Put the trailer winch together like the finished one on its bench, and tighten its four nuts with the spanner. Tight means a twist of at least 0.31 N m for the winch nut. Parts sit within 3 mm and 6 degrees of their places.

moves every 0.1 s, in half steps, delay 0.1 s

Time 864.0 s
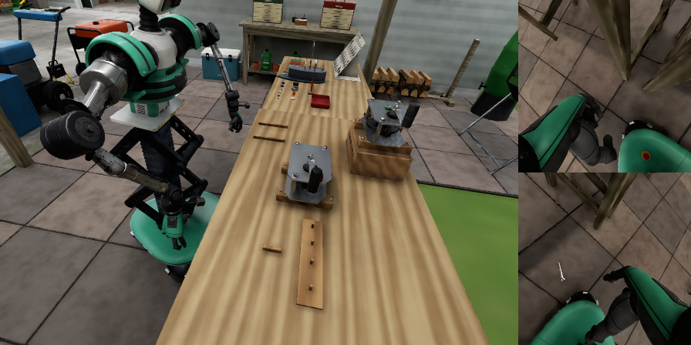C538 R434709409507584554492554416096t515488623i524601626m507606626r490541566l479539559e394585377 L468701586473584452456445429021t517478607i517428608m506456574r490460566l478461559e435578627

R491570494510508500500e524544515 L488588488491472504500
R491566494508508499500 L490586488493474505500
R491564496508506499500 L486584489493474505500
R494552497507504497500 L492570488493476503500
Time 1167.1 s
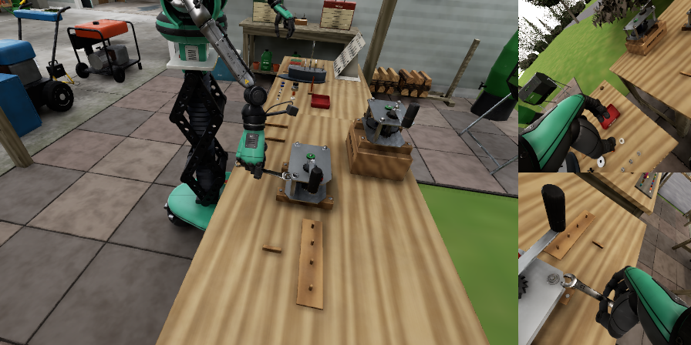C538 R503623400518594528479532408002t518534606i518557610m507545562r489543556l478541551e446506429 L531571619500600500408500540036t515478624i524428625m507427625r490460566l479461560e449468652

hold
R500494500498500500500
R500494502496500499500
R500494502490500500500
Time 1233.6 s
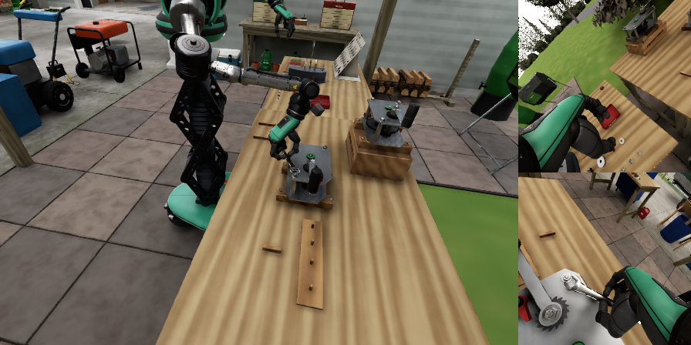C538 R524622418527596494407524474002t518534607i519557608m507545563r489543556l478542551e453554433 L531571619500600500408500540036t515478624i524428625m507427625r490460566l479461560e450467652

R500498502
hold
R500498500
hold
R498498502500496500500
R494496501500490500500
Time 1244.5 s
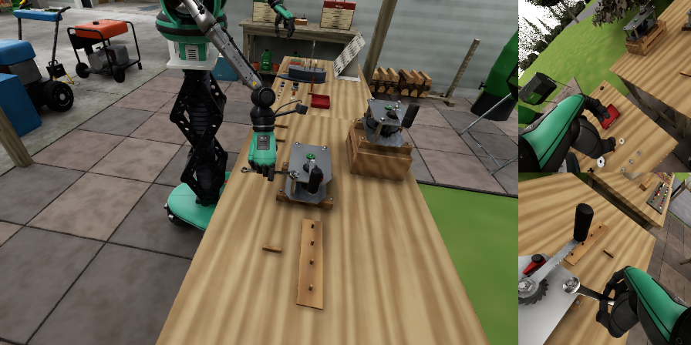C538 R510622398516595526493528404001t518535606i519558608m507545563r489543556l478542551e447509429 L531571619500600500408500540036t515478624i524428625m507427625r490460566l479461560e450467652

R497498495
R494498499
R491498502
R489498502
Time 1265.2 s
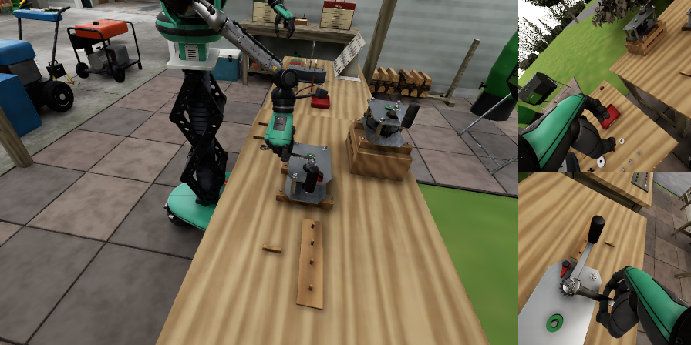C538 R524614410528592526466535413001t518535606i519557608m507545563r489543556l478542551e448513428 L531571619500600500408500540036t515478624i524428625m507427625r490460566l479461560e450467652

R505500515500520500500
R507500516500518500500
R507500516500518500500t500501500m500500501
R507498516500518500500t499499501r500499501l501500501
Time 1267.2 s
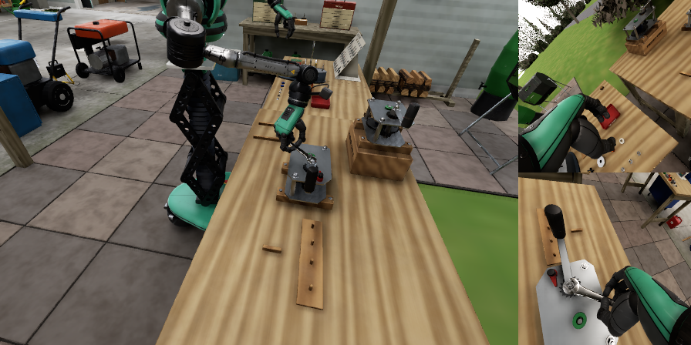C538 R531614419538593504419535452000t518539604i519557608m507544565r490542558l479541552e451544429 L531571619500600500408500540036t515478624i524428625m507427625r490460566l479461560e450467652

hold
hold
hold
hold
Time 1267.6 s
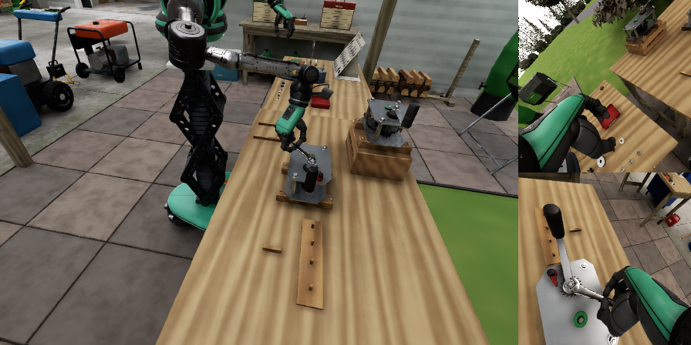C538 R531614420538593504419535453000t518539604i519557608m507544565r490542558l479541552e451545429 L531571619500600500408500540036t515478624i524428625m507427625r490460566l479461560e450467652

hold
R504500503
R506498503500502500500
R507498505500504500500
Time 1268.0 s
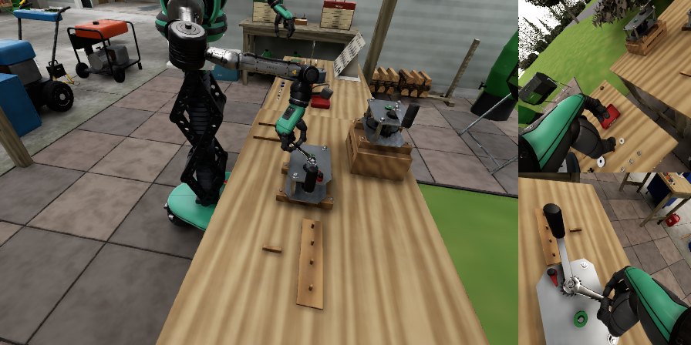C538 R531614420538592503419535453000t518539604i519557608m507544565r490542558l479541552e451545430 L531571619500600500408500540036t515478624i524428625m507427625r490460566l479461560e450467652

R507498505500506500500
R507500505m500500501r500500501l500500501
R507500505500504500500t500499501i500498498m500499504r500500502
R509498506t500498502i500500499m500499507r500500504l501499505
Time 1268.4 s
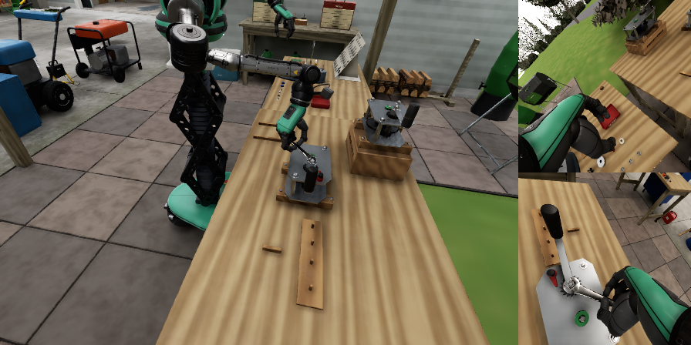C538 R532614420538593502417535456000t518539604i519557608m507544567r490542559l478541553e452547430 L531571619500600500408500540036t515478624i524428625m507427625r490460566l479461560e450467652

R509498506500504500500t500497502i500500499m500500507r500500504l500499504
R507498505i500500499r500500504l500500503
R507500505500502500500i500498499l500500502
R507500505502502500500t499498501i500498499
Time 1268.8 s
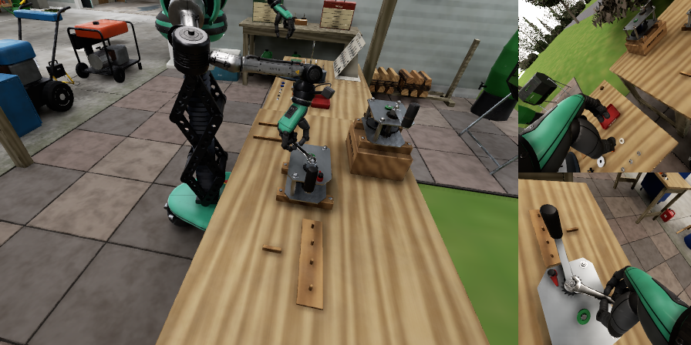C538 R533613421538593501416535458002t518536606i518562609m507544574r490542564l478540558e453549431 L531571619500600500408500540036t515478624i524428625m507427625r490460566l479461560e450467652

R507500505502504500500i500497498r500499501
R507498505l500500501
R507500505500502500500t500499500i501496498r500499501
R507500505500502500500r500499501l500499501
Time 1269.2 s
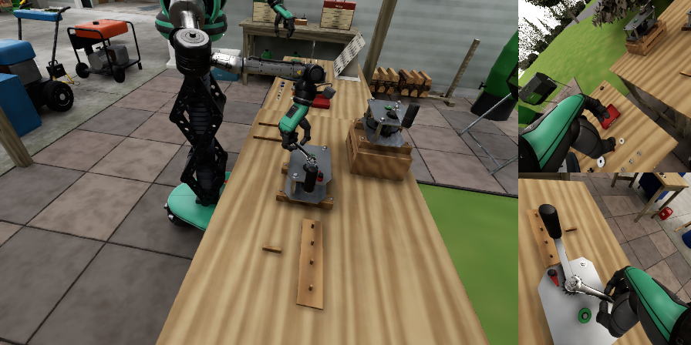C538 R533613421538593500415535460004t517534607i518563608m507544574r490541565l478540559e454550431 L531571619500600500408500540036t515478624i524428625m507427625r490460566l479461560e450467652

R507500505500504502500
R507500505497504506500t500499500
R507500505494502509500i500495498
R507500505494502513500
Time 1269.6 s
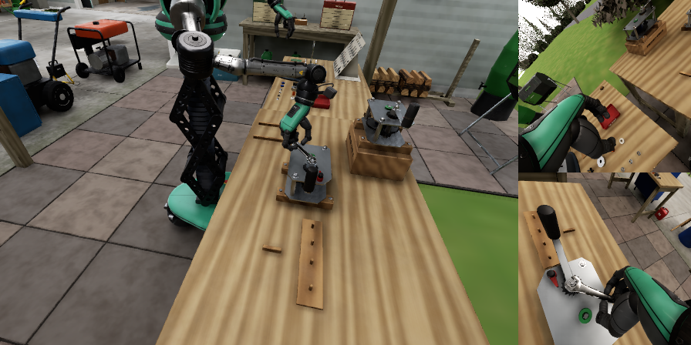C538 R534613421535594498413532462005t517534607i518563608m507544574r490540566l478539560e456551432 L530571619500600500408500540036t515478624i524428625m507427625r490460566l479461560e450467652

R509500506493502515500i501494498
R509502508493502517500
R509502508491502517500i501493497
R509502506490502519500
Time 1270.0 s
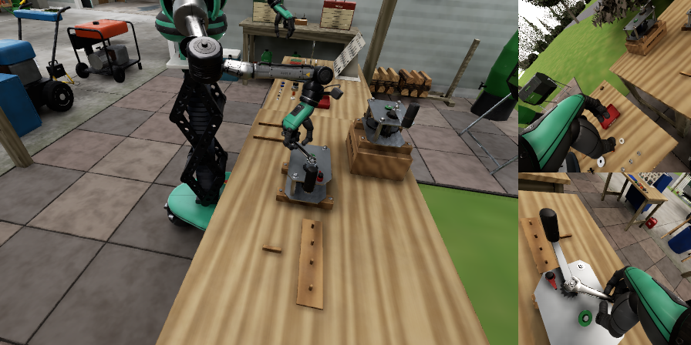C538 R534614421525597492410520462005t517533607i518563609m507544574r490540566l478539560e461555435 L530571619500600500408500540036t515478624i524428625m507427625r490460566l479461560e450467652

R509502508492502519500e539506517
R509500508493502515500i501492497
Ri501492496
hold
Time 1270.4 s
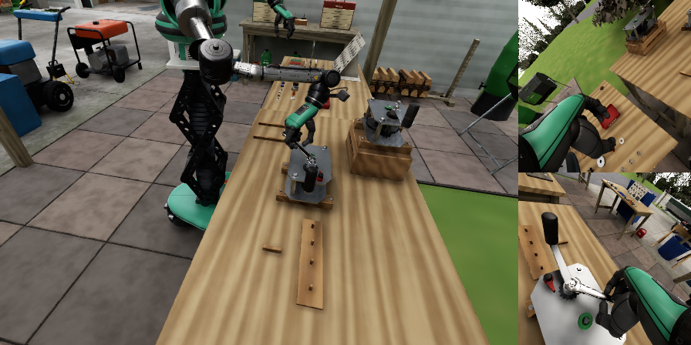C538 R534614421514598486407508463005t517533607i518562609m507544574r490540566l478539560e468557439 L531571619500600500408500540036t515478624i524428625m507427625r490460566l479461560e450467652

Ri501492496
hold
hold
Ri501493496
R504500503i501496498e502492498
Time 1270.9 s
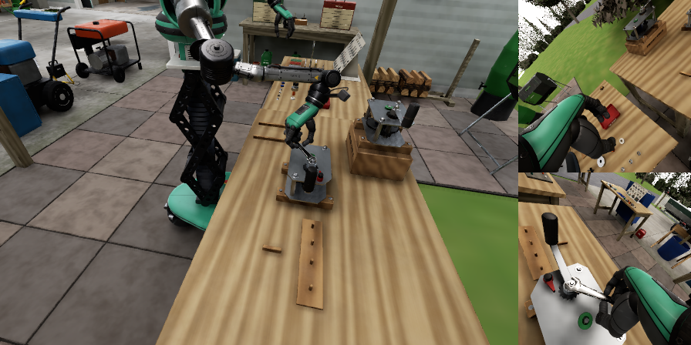C538 R534614421514598486407508463004t517533607i518561608m507544574r490540566l478539560e469557439 L530571619500600500408500540036t515478624i524428625m507427625r490460566l479461560e450467652

Rt501502499r500500499l501500499
Rt501504498i501495498m500500497r500500497l501500497
hold
R502500502t500501499i500496498m500500497r500500497l501500497
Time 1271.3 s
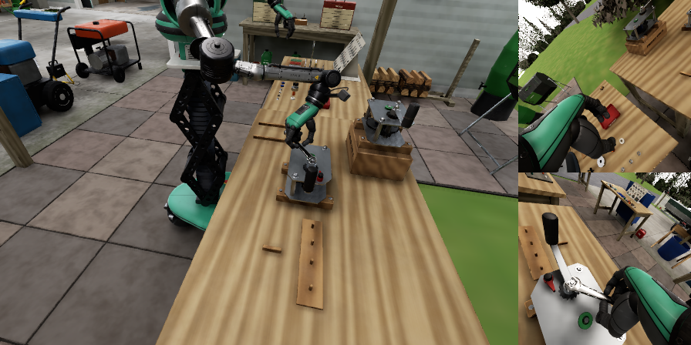C538 R534614421514598486407508463002t518535606i518561608m507544573r490540565l479539558e469556439 L531571619500600500408500540036t515478624i524428625m507427625r490460566l479461560e450467652

Rt500501500i501495498m500500497r500500497l501501497
Rt500501499m500500497
Rm500500497r500500497l500500498
Rm500500497l500500498
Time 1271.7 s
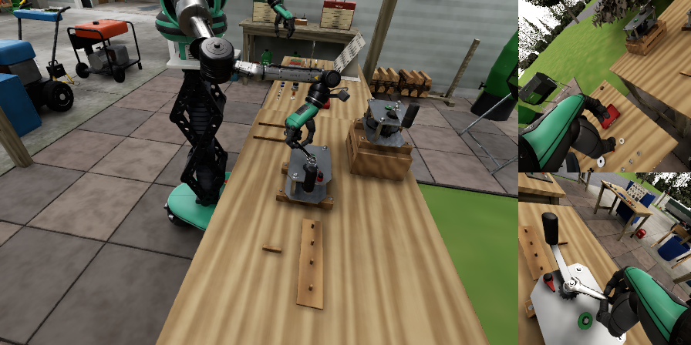C538 R534614421514598486407508463001t518536605i518560608m507544569r490540561l479540555e468556438 L531571619500600500408500540036t515478624i524428625m507427625r490460566l479461560e450467652

R502500502m500500497r500501497l500500498
Rm500500497l500501498
R500498502m500500497
Rm500501498r500501499l500501499
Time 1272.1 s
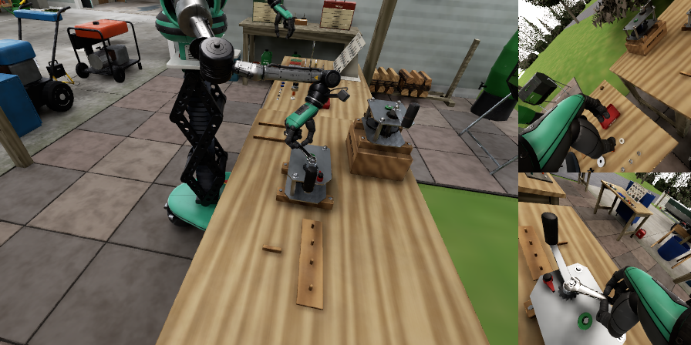C538 R534614421514598486407508463001t518536605i518560608m507544565r490541558l479540552e468556438 L531571619500600500408500540036t515478624i524428625m507427625r490460566l479461560e450467652

Rl500501499
Rr500501499
Rr500501499
R500500500r500501499l500501500
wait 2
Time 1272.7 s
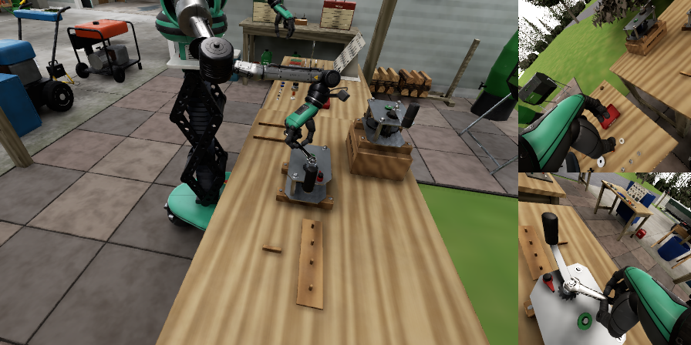C538 R534614421514598486407508463001t518536605i519560608m507545563r490542556l478541551e468556438 L531571619500600500408500540036t515478624i524428625m507427625r490460566l479461560e450467652

Rr499501500
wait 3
R496498499500494500500
R494498499500490500500
R491500496500488500500
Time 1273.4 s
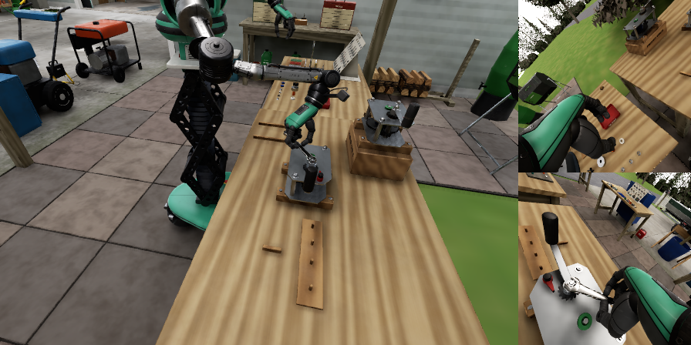C538 R534614421514598487408508462002t518535605i519559608m507545563r489543556l478542551e468556438 L531571619500600500408500540036t515478624i524428625m507427625r490460566l479461560e450467652

R492500497500488500500i500497498
R494498501t500505499i500496498
R495498505t501505499
R497498508
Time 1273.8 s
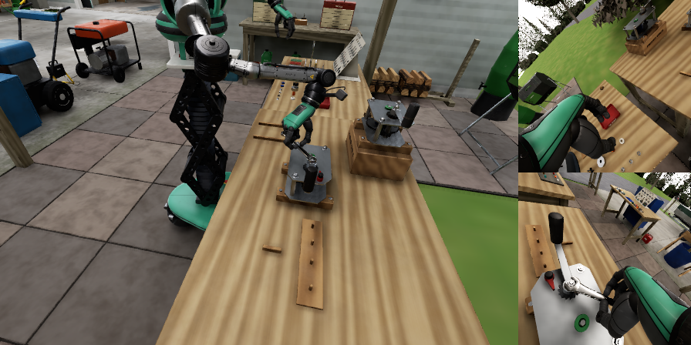C538 R532614421515598488411508455002t518535605i518559608m507545563r489543556l478542551e465554436 L531571619500600500408500540036t515478624i524428625m507427625r490460566l479461560e450467652

R498498510
R496498511
R496498513
R496496513
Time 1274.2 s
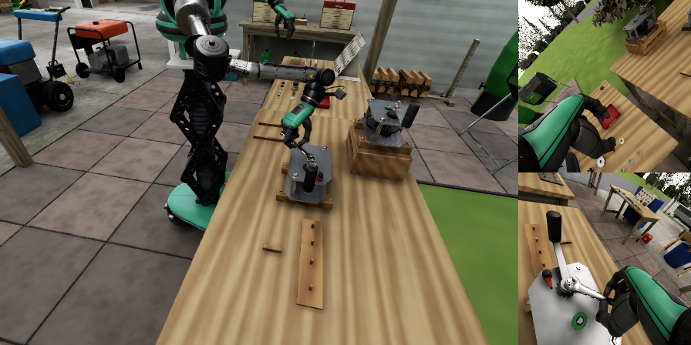C538 R532614422515598488411508455002t518535606i518559608m507545563r489543556l478542551e465554436 L531571619500600500408500540036t515478624i524428625m507427625r490460566l479461560e450467652

R496496513
hold
hold
hold
